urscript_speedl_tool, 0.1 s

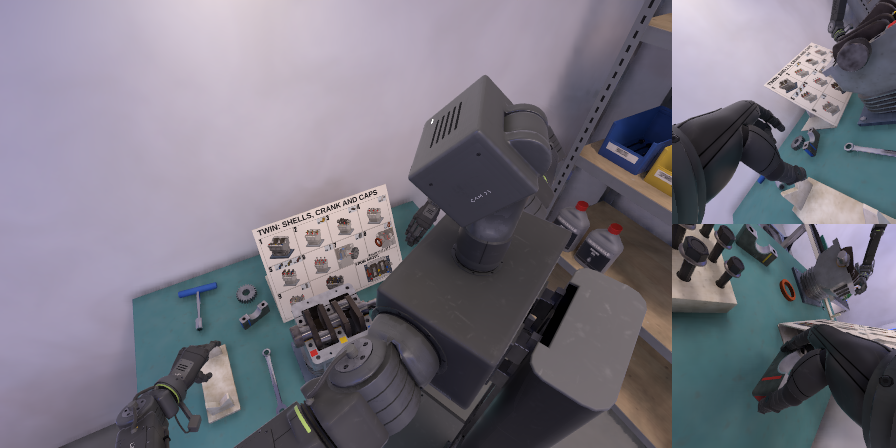R 247 914 832, -21 97 15, -57 0 -82, 79, tips 13 -5 104, 18 78 107, 3 95 104, -11 94 100, -23 83 88. L -320 812 361, 14 87 48, -24 50 -83, 39, tips 12 -4 104, 13 -74 106, 5 -37 62, -8 -33 55, -18 -33 50. Base. Camera 976, -3 72 70, 100 4 0

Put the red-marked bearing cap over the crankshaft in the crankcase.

speedl(in_tool([-0.019, 0.002, -0.080, 0.00, 0.00, 0.00]), a=5) # right
rq_move(53) # right
set_thumb([0.006, -0.011, 0.000]) # right
set_index([0.000, 0.000, 0.000]) # right
set_middle([-0.004, -0.019, 0.001]) # right
set_ring([-0.014, 0.002, -0.001]) # right
set_little([0.000, 0.000, 0.000]) # right
speedl(in_tool([0.001, -0.043, -0.079, 0.00, 0.00, 0.00]), a=5) # left
rq_move(132) # left
set_thumb([0.000, 0.000, 0.000]) # left
set_index([0.000, 0.000, 0.000]) # left
set_middle([0.000, 0.000, 0.000]) # left
set_ring([0.000, 0.000, 0.000]) # left
set_little([0.000, 0.000, 0.000]) # left
set_base([0.000, 0.000, 0.00])
